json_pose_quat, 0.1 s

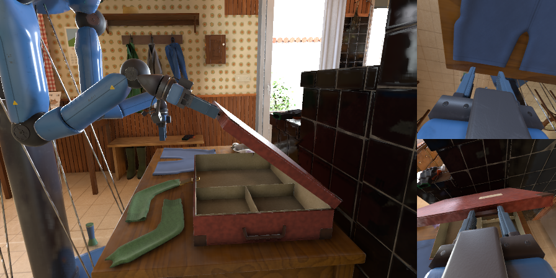R 547 -228 309, 89 0 -46, 0 -100 0, 50. L 320 358 101, 0 0 -100, 0 -100 0, 50. Base. Camera 502 -858 388, 5 97 -24, 100 -6 -2
{"right": {"position": [0.547, -0.228, 0.309], "rotation": [0.001, 0.853, -0.001, 0.521], "gripper": 0.050}, "left": {"position": [0.320, 0.358, 0.101], "rotation": [0.001, 1.000, -0.002, -0.001], "gripper": 0.050}, "base": [0.000, 0.000, 0.000]}

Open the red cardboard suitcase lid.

{"right": {"position": [0.563, -0.227, 0.327], "rotation": [-0.001, 0.854, 0.001, 0.520], "gripper": 0.040}, "left": {"position": [0.321, 0.358, 0.101]}}
